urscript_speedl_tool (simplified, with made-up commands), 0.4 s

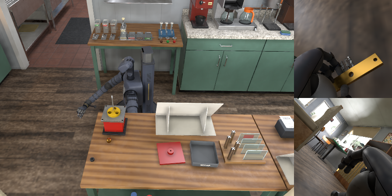R -722 1794 1761, -33 57 -75, -7 -81 -58, 44, tips 15 17 124, 24 77 125, 7 76 125, -10 40 66, -21 40 59. L -277 1956 1356, 6 99 14, 90 -12 43, 10, tips 18 -29 107, 18 -63 108, 6 -45 63, -10 -42 56, -22 -42 51. Base. Camera 2000, 1 65 76, 100 -1 0

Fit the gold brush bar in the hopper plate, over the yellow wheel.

right: speedl(in_tool([0.065, 0.010, -0.009, -0.17, -0.20, -0.20]), a=5)
right: rq_move(137)
right: set_thumb([0.000, 0.000, 0.000])
right: set_index([0.000, 0.000, 0.000])
right: set_middle([0.000, 0.000, 0.000])
right: set_ring([0.000, 0.000, 0.000])
right: set_little([0.000, 0.000, 0.000])
left: speedl(in_tool([0.109, -0.020, -0.066, -0.45, 0.39, 0.08]), a=5)
left: rq_move(255)
left: set_thumb([0.000, 0.000, 0.000])
left: set_index([0.000, 0.000, 0.000])
left: set_middle([0.000, 0.000, 0.000])
left: set_ring([0.000, 0.000, 0.000])
left: set_little([0.000, 0.000, 0.000])
set_base([0.000, 0.000, 0.000])
